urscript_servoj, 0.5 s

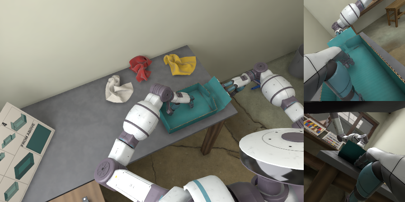R joints 63 37 -29 58 125 -94 -99, 710 -269 721, -8 68 -73, -8 73 68, 119, tips 21 -14 152, 30 125 155, 6 130 155. L joints 75 37 -55 101 77 -69 -34, 672 37 774, -1 0 -100, -13 99 0, 110, tips 21 7 153, 30 -123 155, 6 -123 155. Torso joints 404. Base. Camera 47 354 2007, 51 -12 -85, -29 -96 -4
servoj([1.1073, 0.6392, -0.5094, 1.0151, 2.1755, -1.6359, -1.7273]) # right
rq_move(0) # right
set_thumb([0.021, -0.014, 0.152]) # right
set_index([0.030, 0.125, 0.155]) # right
set_middle([0.006, 0.130, 0.155]) # right
servoj([1.3075, 0.6411, -0.9543, 1.7684, 1.3474, -1.2035, -0.5940]) # left
rq_move(20) # left
set_thumb([0.021, 0.007, 0.153]) # left
set_index([0.030, -0.123, 0.155]) # left
set_middle([0.006, -0.123, 0.155]) # left
set_torso([0.404])
set_base([0.000, 0.000, 0.0000])

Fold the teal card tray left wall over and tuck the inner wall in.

set_thumb([0.022, -0.013, 0.152]) # right
set_index([0.030, 0.130, 0.153]) # right
servoj([1.2988, 0.6384, -0.9577, 1.7591, 1.3406, -1.1941, -0.6045]) # left
rq_move(19) # left
set_base([0.000, 0.000, 0.0002])
